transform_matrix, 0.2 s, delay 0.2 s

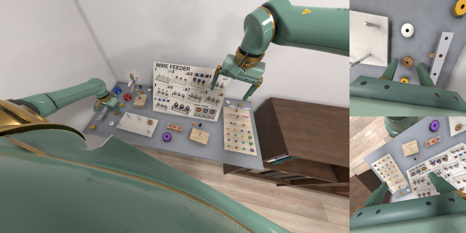R 475 -9 324, 0 0 -100, 0 100 0, 110. L 320 569 31, 0 -1 -100, -10 99 -1, 50. Base. Head 27 57. Camera 103 32 641, 48 24 -84, 45 -89 0
right matrix: -1.000 0.000 -0.001 0.475 0.000 1.000 0.000 -0.009 0.001 0.000 -1.000 0.324; gripper: 0.110
left matrix: -0.995 -0.104 0.005 0.320 -0.104 0.995 -0.008 0.569 -0.004 -0.008 -1.000 0.031; gripper: 0.050
base: 0.000 0.000 0.000
head: 0.465 0.999

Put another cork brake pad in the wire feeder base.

right matrix: -1.000 0.000 0.000 0.475 0.000 1.000 0.000 -0.009 0.000 0.000 -1.000 0.324
left matrix: -0.995 -0.101 0.001 0.321 -0.101 0.995 -0.001 0.568 -0.001 -0.001 -1.000 0.024
